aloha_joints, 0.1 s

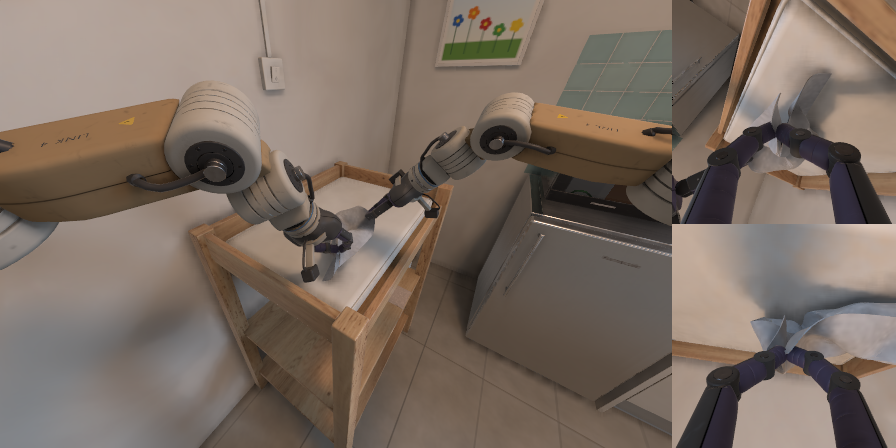R joints 116 38 -101 86 -52 9 7, 584 -191 1019, 51 43 -74, -72 68 -11, 0, tips 0 -4 145, 0 8 147. L joints 113 -2 -85 85 -71 -8 80, 467 -77 1011, 44 -40 -80, 24 91 -33, 0, tips 0 0 142, 0 -11 148. Torso joints 416. Head -10 33. Camera 119 -17 1305, 82 -15 -55, -17 -98 0
[1.965, -0.028, -1.475, 1.481, -1.235, -0.134, 1.392, 0.00, 0.000, 0.000, 0.142, 0.000, -0.011, 0.148, 2.028, 0.664, -1.771, 1.501, -0.913, 0.165, 0.119, 0.00, 0.000, -0.004, 0.145, 0.000, 0.008, 0.147, 0.416, -0.175, 0.578]

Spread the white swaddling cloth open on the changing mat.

[2.013, -0.026, -1.484, 1.449, -1.230, -0.079, 1.229, 0.00, 0.000, -0.022, 0.128, 0.000, 0.034, 0.115, 2.044, 0.680, -1.757, 1.536, -0.895, 0.114, 0.112, 0.00, 0.000, 0.025, 0.125, 0.000, -0.033, 0.115, 0.416, -0.175, 0.578]
